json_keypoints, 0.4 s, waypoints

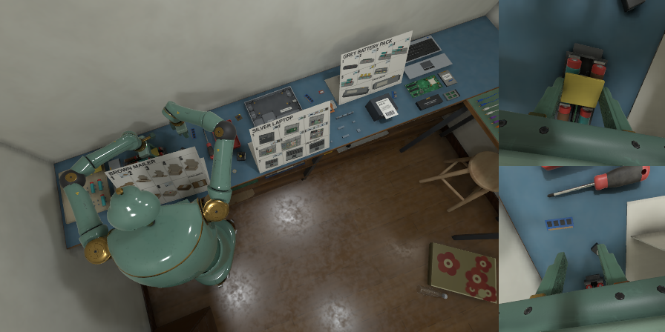R 559 -201 145, -1 0 -100, -100 -1 1, 44. L 558 9 36, 0 -21 -98, -100 1 0, 50. Base. Camera -106 -341 1354, 29 -8 -95, -35 -94 -2
{"right": {"points": [559.5, -200.5, 265.4, 590.9, -200.9, 145.2, 526.7, -201.3, 145.6]}, "left": {"points": [558.0, 34.3, 153.5, 522.8, 9.8, 36.1, 593.2, 9.1, 36.2]}, "base": [0.0, 0.0, 0.000]}

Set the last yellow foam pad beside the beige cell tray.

{"right": {"points": [559.5, -200.3, 265.4, 590.9, -200.7, 145.2, 526.7, -201.1, 145.6]}, "left": {"points": [559.3, 64.4, 176.8, 525.8, 39.9, 59.3, 592.8, 39.2, 59.5]}}
